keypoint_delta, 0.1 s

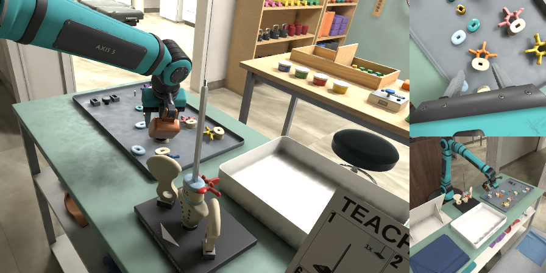R -85 431 769, -11 92 37, 96 1 27, 62. Camera 1268, 5 52 85, 99 -10 0

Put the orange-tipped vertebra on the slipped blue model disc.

R491521511516500521522498490
